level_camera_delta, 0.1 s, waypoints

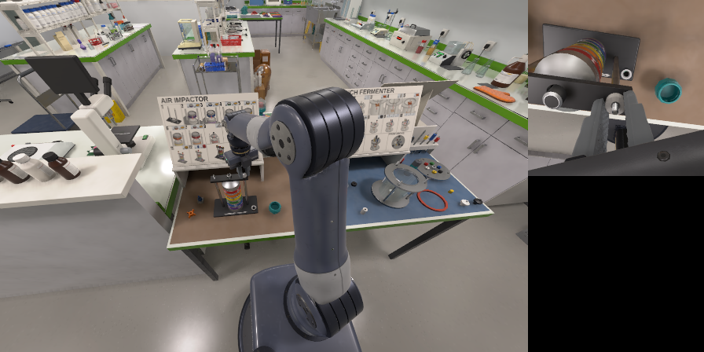R -78 516 460, 0 100 0, 85 0 52, 19. Base. Head -6 49. Camera 751, 0 75 66, 100 0 0

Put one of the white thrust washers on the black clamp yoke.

R500500500501499500515 B499500500 E499499
